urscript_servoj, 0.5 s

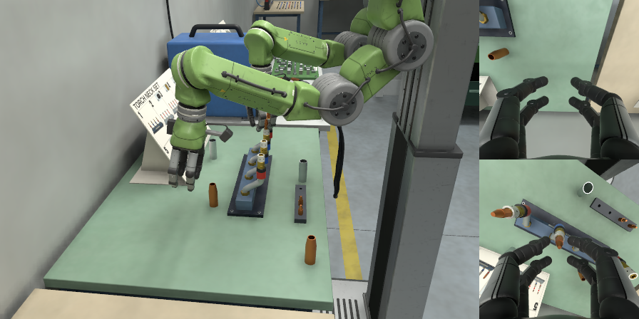R joints -29 -47 72 83 127 138 36, 330 -61 187, 0 0 -100, -50 87 0, 26, tips 19 -21 146, 18 21 146, -18 21 147, -18 -21 146. L joints 17 -22 59 76 136 131 26, 469 305 200, 17 0 -99, 0 100 0, 34, tips 18 25 147, 18 -25 146, -18 -25 146, -18 25 146. Torso joints 844. Base. Camera 230 1089 652, 13 -88 -45, -99 -13 -3
servoj([-0.5036, -0.8163, 1.2618, 1.4406, 2.2160, 2.4155, 0.6297]) # right
rq_move(203) # right
set_thumb([0.019, -0.021, 0.146]) # right
set_index([0.018, 0.021, 0.146]) # right
set_middle([-0.018, 0.021, 0.147]) # right
set_ring([-0.018, -0.021, 0.146]) # right
servoj([0.3036, -0.3846, 1.0371, 1.3190, 2.3693, 2.2794, 0.4545]) # left
rq_move(185) # left
set_thumb([0.018, 0.025, 0.147]) # left
set_index([0.018, -0.025, 0.146]) # left
set_middle([-0.018, -0.025, 0.146]) # left
set_ring([-0.018, 0.025, 0.146]) # left
set_torso([0.844])
set_base([0.000, 0.000, 0.0000])

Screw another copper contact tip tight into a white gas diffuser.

servoj([-0.5435, -0.8848, 1.3564, 1.3774, 2.2621, 2.3495, 0.0551]) # right
rq_move(204) # right
set_thumb([0.019, -0.020, 0.146]) # right
set_index([0.018, 0.021, 0.147]) # right
set_middle([-0.018, 0.020, 0.146]) # right
set_ring([-0.018, -0.020, 0.146]) # right
set_middle([-0.018, -0.024, 0.146]) # left
set_ring([-0.018, 0.024, 0.146]) # left
set_base([0.000, 0.000, -0.0006])
